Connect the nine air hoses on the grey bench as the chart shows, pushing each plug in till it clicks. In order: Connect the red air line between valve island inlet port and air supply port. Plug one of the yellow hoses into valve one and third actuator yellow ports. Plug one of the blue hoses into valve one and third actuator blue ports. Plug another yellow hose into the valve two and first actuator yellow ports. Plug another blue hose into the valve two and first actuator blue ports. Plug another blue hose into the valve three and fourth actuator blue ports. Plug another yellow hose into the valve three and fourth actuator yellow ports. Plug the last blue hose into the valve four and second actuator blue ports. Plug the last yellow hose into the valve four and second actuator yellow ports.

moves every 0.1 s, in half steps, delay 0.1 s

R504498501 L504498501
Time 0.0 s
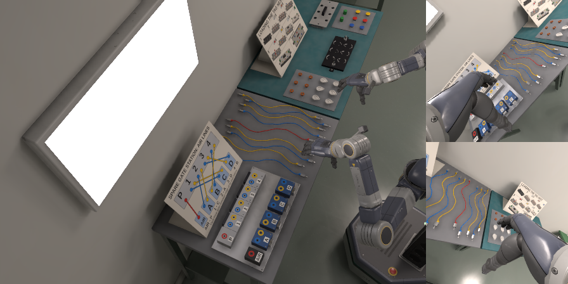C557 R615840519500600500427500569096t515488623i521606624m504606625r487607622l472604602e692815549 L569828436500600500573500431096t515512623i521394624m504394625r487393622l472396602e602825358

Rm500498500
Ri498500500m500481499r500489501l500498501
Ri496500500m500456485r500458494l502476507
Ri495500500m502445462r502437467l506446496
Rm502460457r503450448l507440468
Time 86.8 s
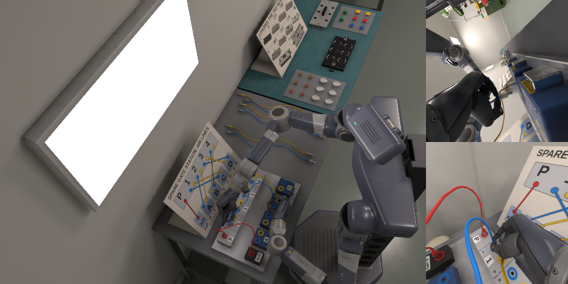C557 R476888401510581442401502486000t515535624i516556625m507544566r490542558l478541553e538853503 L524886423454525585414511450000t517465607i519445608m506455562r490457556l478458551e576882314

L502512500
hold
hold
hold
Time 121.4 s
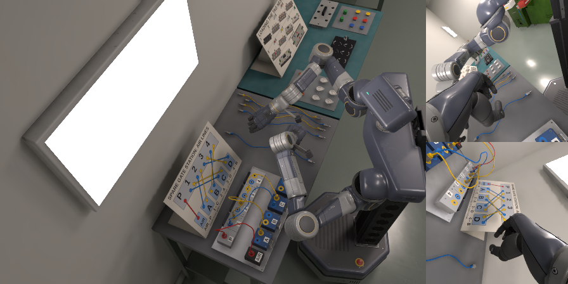C557 R508861497453586520435482426009t515530624i515564625m507544574r490540566l479539560e590830573 L552847465504599515442514420009t517470607i518436608m507456574r490460566l479461559e542820366

R459546551513482507500 L517570546481498482500
R452554558515480509500e518524510 L520580551480496480500
R451560560518482512500 L521588549480496480500
R452562558519486516500 L520592543478496479500
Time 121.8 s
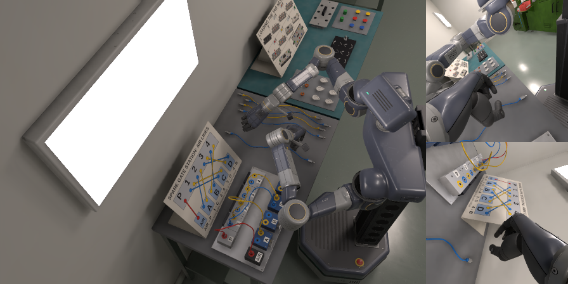C557 R498871508446581523446487417009t515530624i515564625m507544574r490540566l479539560e593836574 L556862475518598501446511417009t517470607i518436608m507456574r490460566l479461559e536823378

R455562550520490520500 L517594538477496481500
R461564543522494523500 L514596531479494482500
R467564534520498522500 L512596523483494484500
R472560527519500518500 L509590516484496487500
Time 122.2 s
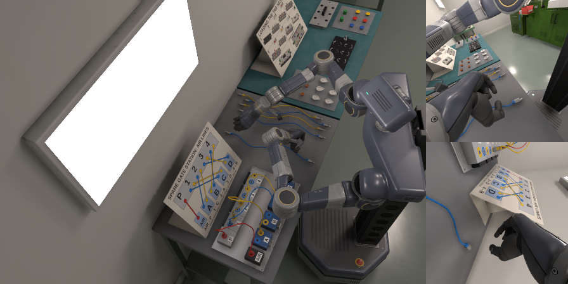C557 R488885520433569530454493412009t515530624i515564625m507544574r490540566l479539560e595845574 L560883483533593486450504414009t517470607i518436608m507456574r490460566l479461559e532832393

R480550518514498513500 L506572511488496489500
R487540512509498508500 L505554507493498495500
R495528505 L504534503
R500516500 L502518498500500500500
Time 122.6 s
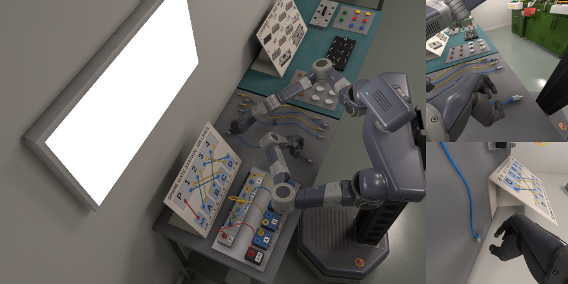C557 R482896525427558535455498411009t515530624i515564625m507544574r490540566l479539560e596856572 L561899486541588478452500412009t517470607i518436608m507456574r490460566l479461559e532841400

R502506498 L501508496
hold
hold
hold
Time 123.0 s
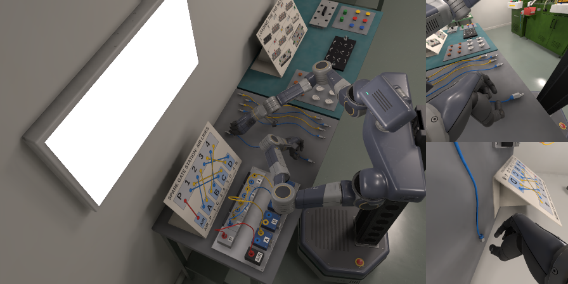C557 R482899526427558536455498411009t515530624i515564625m507544574r490540566l479539560e596858572 L561902486541588477452500412009t517470607i518436608m507456574r490460566l479461559e532842401

hold
L502498498
R501496496
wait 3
R501514496
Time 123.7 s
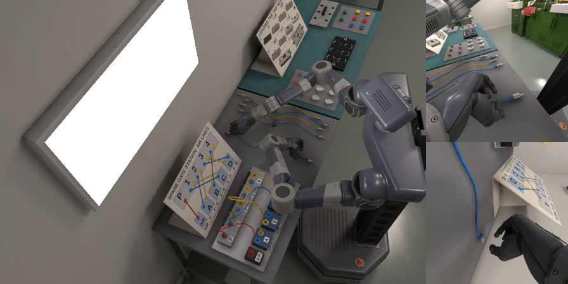C557 R482898526427558536455498411009t515530624i515564625m507544574r490540566l479539560e596858572 L561902486541588477452500412009t517470607i518436608m507456574r490460566l479461559e532842401

R499530494
R499540494
R501540496
R501530496
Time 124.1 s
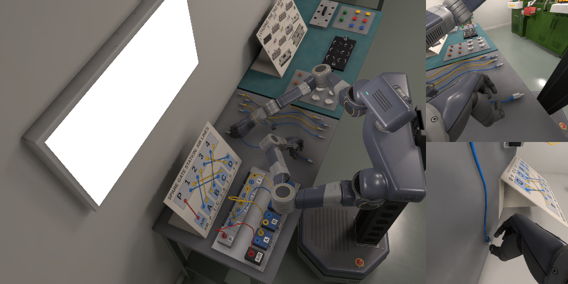C557 R481904525427558536455498411009t515530624i515564625m507544574r490540566l479539560e595862570 L561902486541588477452500412009t517470607i518436608m507456574r490460566l479461559e532842401

R502516498
R502506498
hold
hold
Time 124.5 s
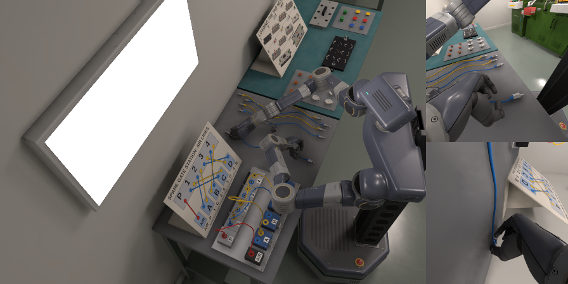C557 R481909525426558535455498411009t514530624i515564625m507544574r490540566l479539560e596865569 L561902486541588477452500412009t517470607i518436608m507456574r490460566l479461559e532842401

hold
Rt501501500
Rt502506499i501495499m500499499r500500499l500500499
Rt502509498i501492498m500500497r500500497l500500497
Rt501505499i500495499
Rt501503499i500497499m500500497r500500497l500500497
Rt501501500i500499500m500500497r500500497l500500498
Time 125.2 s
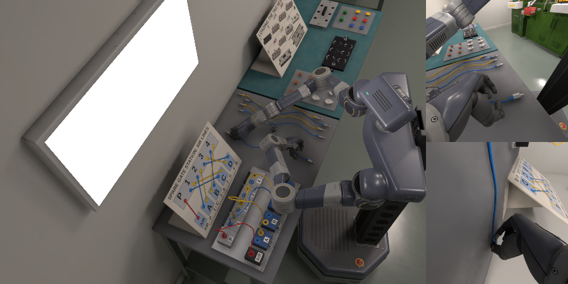C557 R481909525427558536455498411001t515535623i516559624m507544571r490540563l479539557e596865569 L561902486541588477452500412009t517470607i518436608m507456574r490460566l479461559e532842401

Rm500500497l500501498
R503496496m500500497r500501498l500501498
R502494498t501503499i500497499m500500497r500501498l500501498
R500488498t500502500i500499500
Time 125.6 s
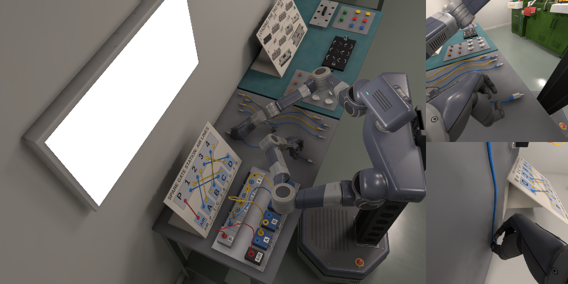C557 R482908525427558536455498411001t515535623i516559624m507544568r490541560l478540554e596865569 L561902486541588477452500412009t517470607i518436608m507456574r490460566l479461559e532842401

R500482498i500498500r499501499
R503472496t500502500
R503458496t500503499i500497499
R500440498t500504499
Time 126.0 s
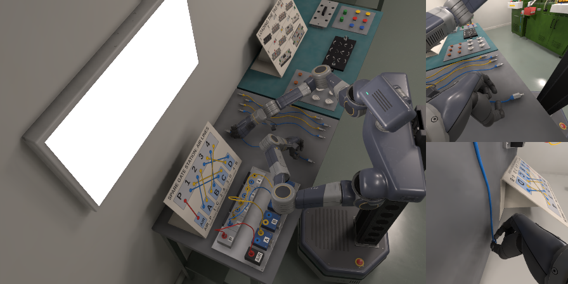C557 R482904525427558536455498411001t515536624i516559625m507544566r490542559l478541553e596863570 L561902486541588477452500412009t517470607i518436608m507456574r490460566l479461559e532842401

R502424498i500497499
R502414498
R502408500
R502412498e492428509
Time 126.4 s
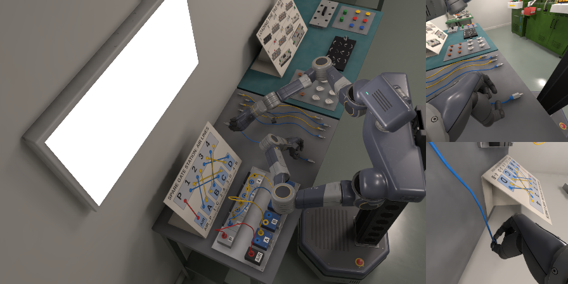C557 R482888525427558536455498411000t515536623i516558625m507544566r490542559l478541553e594852573 L561902486541588477452500412009t517470607i518436608m507456574r490460566l479461559e532842401

R502420498e493434505 Le502510502
R502440498e494452501
R500462498e494472499
R500480498e496484499
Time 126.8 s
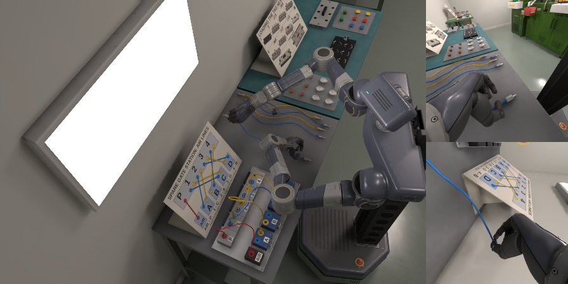C557 R482873525427558536455498411000t515536623i516558625m507544566r490542559l478541553e594838574 L561902486541588477452500412009t517470607i518436608m507456574r490460566l479461559e532843401

Re498496500
hold
R502498498
hold
L505504497500496500500
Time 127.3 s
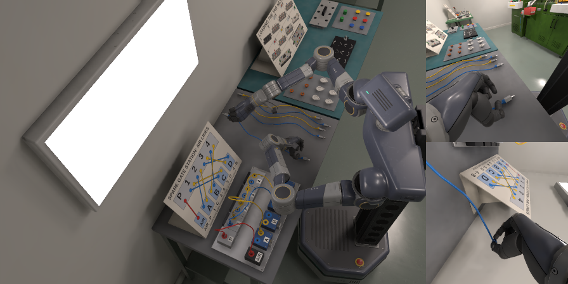C557 R481871525427558535455498411000t515536623i516558625m507544566r490542559l478541553e594837574 L561902486541588477452500412009t517470607i518436608m507456574r490460566l479461559e532843401

L510512492500488500500
L515522489500484500500
L517532487500482500500
L513534488502486500500
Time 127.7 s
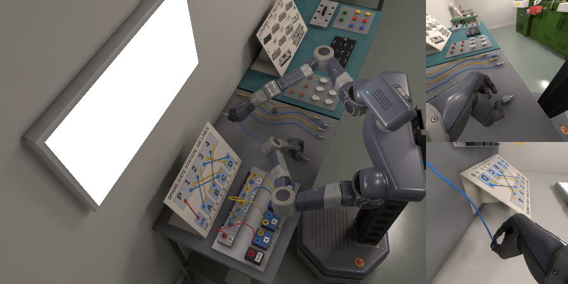C557 R481871525427558535455498411000t515536623i516558625m507544566r490542559l478541553e594837574 L562904485543588480457500410009t517470607i518436608m507456574r490460566l479461559e532844397

L507530493
L505524497500498500500
L500514498
L500506498
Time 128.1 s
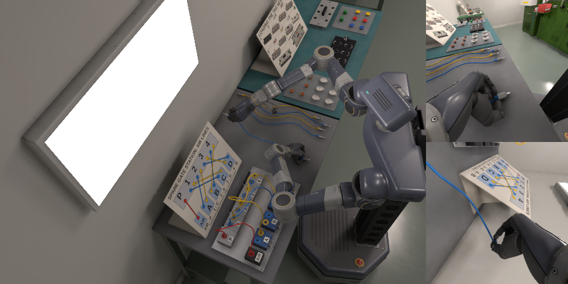C557 R482871525427558536455498411000t515536623i516558625m507544566r490542559l478541553e594837574 L565912484544588483465500406009t517470607i518436608m507456574r490460566l479461559e533847395

hold
hold
Lt500495500i501505500
hold
Li501505500
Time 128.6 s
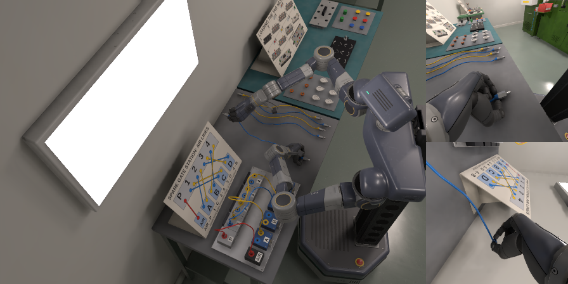C557 R482871525427558536455498411000t515536623i516558625m507544566r490542559l478541553e594837574 L564912484544588483465500406007t518469606i518437608m507456574r490460566l479461559e533848395

L502502498i500505500
Lt499501500i499500500
Lt500497498i501505498m500500499r500500499l500499499
Lt500491495i502510495m500500497r500500497l501500498
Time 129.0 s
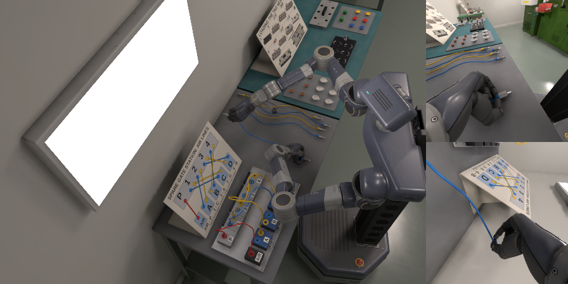C557 R482871525427558536455498411000t515536623i516558625m507544566r490542559l478541553e594837574 L564912484544588483465500406002t518466606i518442607m507456574r490460566l479461559e533848395

Lt501487493i503513493l501500497
Lm500500497r500500497l501499497
Lt501487494i503512494m500500497r500500497l501500497
Lm500500497r500500497l500500498
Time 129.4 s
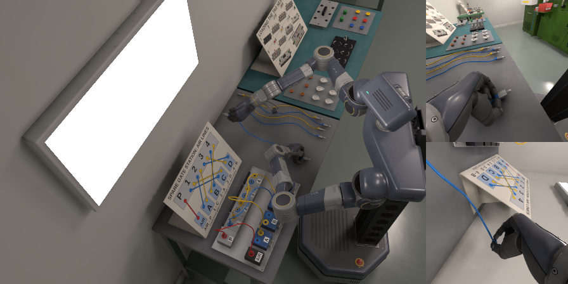C557 R481871525427558536455498411000t515536623i516558625m507544566r490542559l478541553e594837574 L564912484544588483465500406000t518465605i519445606m507456570r490460562l479460556e533848395

Lt501487493m500500497r500500497l500500498
R503498496 L502498498
R501496494 L502496498t501486493i503512493m500500497r500499497l500499498
R501492484496502497500 L503490496t500488494i502511494m500500497l500499498
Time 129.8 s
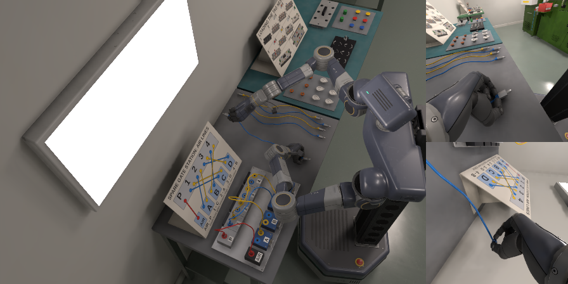C557 R482871525427558536455498411000t515536623i516558625m507544566r490542559l478541553e594837574 L564912484544588483465500406000t518465606i519445607m507456567r490460559l479460554e533847395

R502486468493506495500 L501480496t500492496i501507496m500500497r500499498
R502478447487508491500 L498468491503500505500t500494497i501506497m500499498r500499498l500499499
R502472427482508486500e449486478 L495456485504500509500m500499498l500499499
R503466415479510484500e443476470 L489444475509502514500r500499499l500499499e501480486
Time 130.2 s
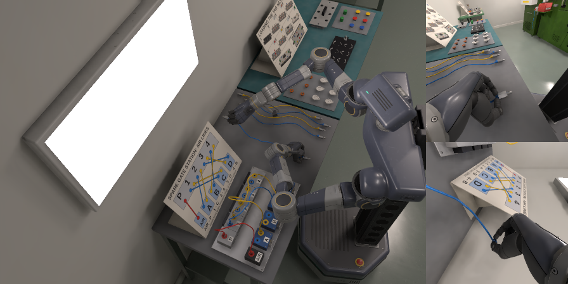C557 R482868517431564534451494413000t515536623i516558625m507544566r490542559l478541553e590837573 L564907483542589484465500406000t517465606i519445607m507455563r490459557l478459551e532845393

R504464411477512481500e443476468 L483436462514504519500t501493497r500498499e506454442
R509466422477510481500 L479440451517502526500i501507497
R522472441479510484500 L478448447518504530500
R536480462479510484500 L480454447518504532500t502492496i501508496
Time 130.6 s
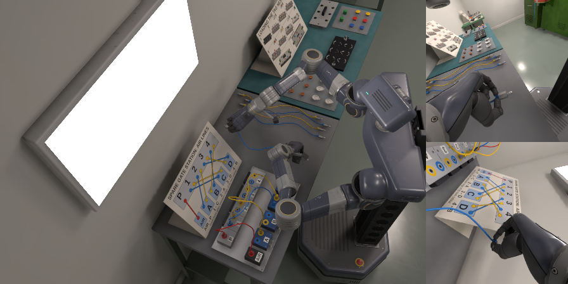C557 R483862501442577528444488418000t515536623i516558625m507544566r490542559l478541553e578832566 L560896476529595492463504407000t517465606i519445608m507455562r490457556l478458551e534835382

R551486480479508484500 L480460447518504534500t502490495i501509495
R560490494481508484500e525498515 L480464447518504534500t502489494i502510494e539486418
R563494502481510484500t500502500i500498500e531498520 L480464447518504532500t502487493i503511493e547494418
R555496499481510482500t500498502i500502502m499500508r500498507l501498506e524502515 L480464447518504532500t502486492i502512492
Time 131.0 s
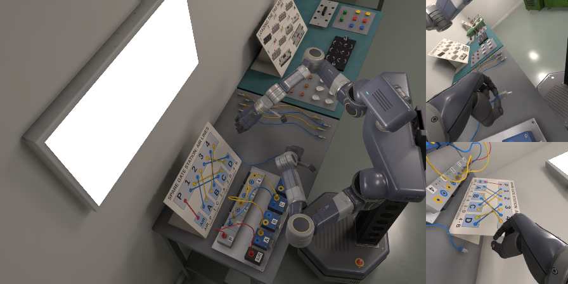C557 R495859496456588518436483425000t515539623i516556624m507544566r490542559l478541553e580831567 L553886464501600507458507409000t517465606i520445608m507455562r490457555l478458551e541828364

R540498486479510482500t500500502i500500502e509502506 L480464447518506532500t502487493i501511493
R517498467479512482500t500502501i500498501e484500491 L481464443518506532500t502489494i502510495
R495498446481512482500t500505500i500495500m500500502e456498473 L479462441520506533500t501490496i501508496
R486498448484508487500t500503499i500497499 L483472452515504526500t501491496
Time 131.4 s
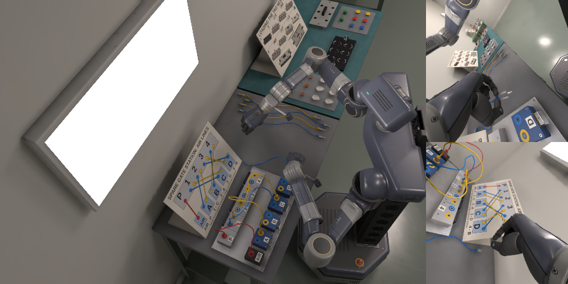C557 R502859491469595507427481434000t515540625i516555626m506544574r490540566l479539559e582831568 L548878452477595521453508412000t517464606i520446607m507455562r490457555l478458551e555828346

R491500474493504495500t500507498i501492498m500500499r500500499l500500499 L495488476
Rt501512496i502488496m500500497r500500497l500500497 Lt502492496i502507496
R503498505t501507498i501493498l501500497 Li501506497
Rt501504499i501496498m500500497r500500497l501501497
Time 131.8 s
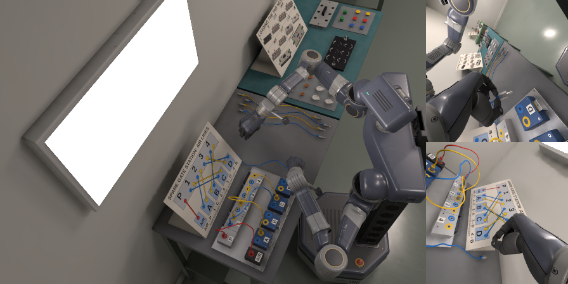C557 R500859485473596503425481437000t515542624i516553626m506544572r490540564l479539557e576831564 L546875448470592526451509413000t517465607i520445608m507455562r490457555l478458551e564831339

R502498498500500500500m500500497r500500497
R502498498m500500497r500501498
Ri501496499l500501499
Rr500501499
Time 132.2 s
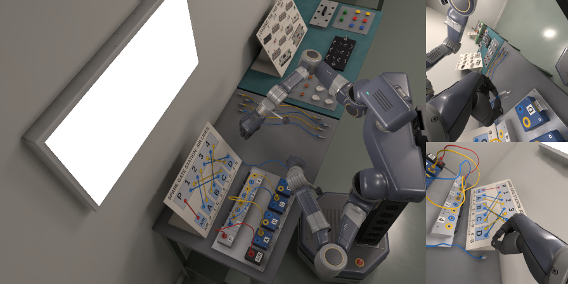C557 R500859485474596503425481437000t515542624i517553625m506544568r490540561l479540555e576831564 L546875448470592526451509413000t517465607i519445608m507455562r490457555l478458551e564831339

hold
R500502502502498502500t500500499i500498499m500500501r500500501l500500501
R497508505505496505500t500493500i499505500m500500504r500500502l501499502
R495518513509490508500t500488500i498510500m500500506r500499505l500499504
R492526521512486513500t500489500i498510500m500500502r500499505l500499504
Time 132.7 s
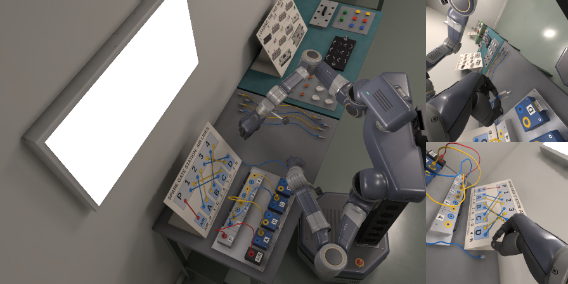C557 R499860486472596504426481436000t515540624i517554626m506544569r490541561l479540555e576831565 L546875448470592526451509413000t517465607i519445608m507455562r490457555l478458551e564831339

R490534531513482515500m500500502r500500502
R491538537517476518500r500500501
R490540541516474520500m500500502
R490540541516476522500e533534517
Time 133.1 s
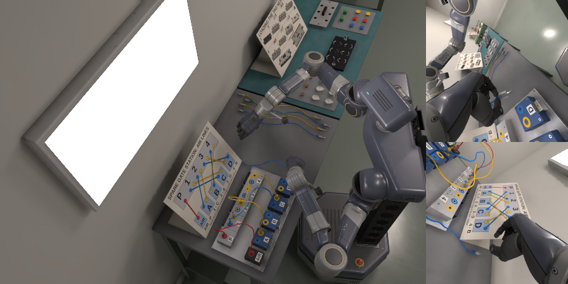C557 R496868493459591510440481422009t515530624i515564625m506544574r490540566l478539559e581837568 L546875448470592526451509413000t517465607i519445608m507455562r490457555l478458551e564831339

R486544538516478524500e534536515
R485546536518478524500e529538510
R480546529519480526500e520538504
R474548519519484526500e509536498
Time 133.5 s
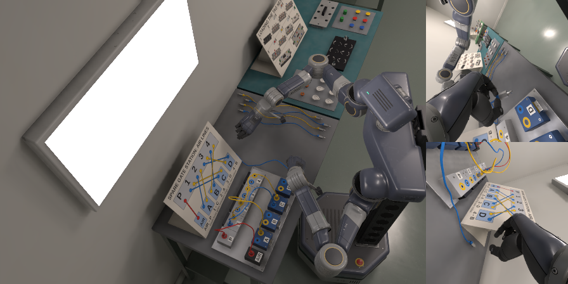C557 R492878502442581512458483411010t515530624i515564626m506544575r490540566l478539559e588845571 L546876448470592526451509413000t517465607i519445608m507455562r490457555l478458551e564831339

R469548510519488526500e500534492
R469548504521490527500
R472548498520490522500
R474548497517492518500
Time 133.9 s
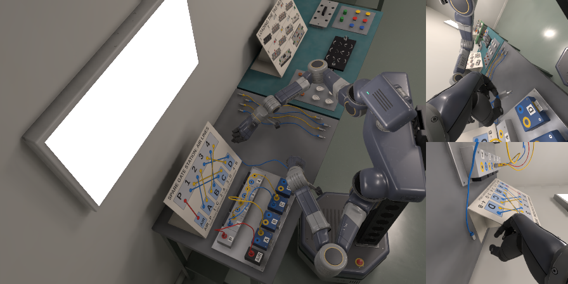C557 R484888504426565517469490405010t515530624i515564626m506544575r490540566l478539559e589853570 L546876448470592526451509413000t517465607i519445608m507455562r490457555l478458551e564831339

R480542496512494513500
R487534495507494507500
R493524495503496505500
R497516493
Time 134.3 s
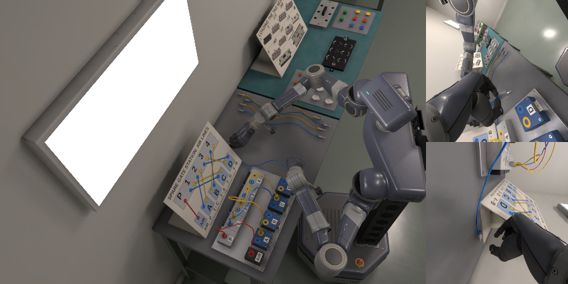C557 R480896503420558518474495403010t515530624i515564626m506544575r490540566l478539559e587858567 L546875448470592526451509413000t517465607i519445608m507455562r490457555l478458551e564831339

R501508494
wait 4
R502500500
hold
hold
R501516496
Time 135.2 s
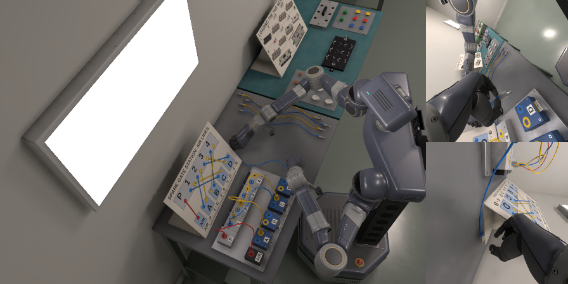C557 R479898502420557518475495403010t515530624i515564626m506544575r490540566l478539559e586860566 L546876448470592526451509413000t517465607i519445608m507455562r490457555l478458551e564831339

R498534489502502500500
R496542487
R498540489
R501528496
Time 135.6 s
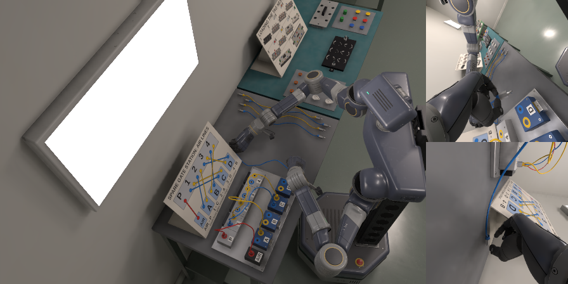C557 R478904501420557519474495404010t515530624i515564626m506544575r490540566l478539559e586866563 L546875448470592526451509413000t517465607i519445608m507455562r490457555l478458551e564831339

R502514498
R502504500
hold
Rt501500501
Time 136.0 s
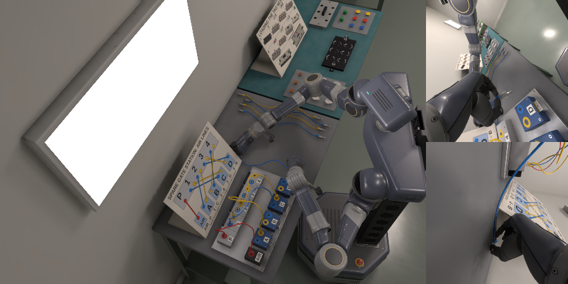C557 R478908500420557519474495404009t514530624i515564626m506544575r490540566l478539559e586868562 L546875448470592526451509413000t517465607i519445608m507455562r490457555l478458551e564831339

hold
Rt501503500i500496500
Rt501506500
Ri500495500
Rt501505500i500495500
Rt502506500i501495500
